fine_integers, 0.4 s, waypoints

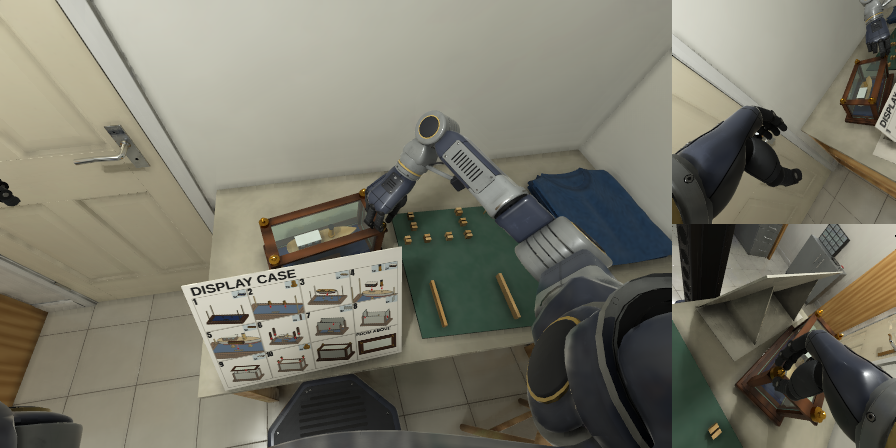R 479 -183 984, 0 0 -100, -44 90 0, 16, tips 15 31 125, 24 62 126, 6 64 125, -10 41 65, -21 39 60. L 378 412 1259, 18 -11 -98, -85 49 -21, 66, tips 15 -6 125, 21 -87 125, 4 -87 125, -12 -88 122, -27 -89 109. Base. Head -9 56. Camera 103 -10 1576, 54 -8 -83, -15 -99 0
47889,-18331,98352,-7141,30548,-45,1639,1488,3148,12469,2410,6223,12577,631,6352,12506,-974,4069,6549,-2148,3899,5994,37764,41169,125929,-15124,26200,-2769,6587,1517,-645,12477,2147,-8720,12542,412,-8743,12537,-1244,-8772,12158,-2714,-8871,10934,0,0,0,-1485,9859

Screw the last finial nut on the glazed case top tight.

47869,-18155,97350,-6545,30692,23,857,1500,3463,12445,2406,5885,12546,631,6043,12551,-976,4063,6479,-2148,3899,5894,37697,41290,125898,-15129,26208,-2784,6587,1524,-641,12477,2149,-8703,12543,411,-8769,12535,-1214,-8812,12159,-2747,-8970,10903,3,8,1,-1484,9856
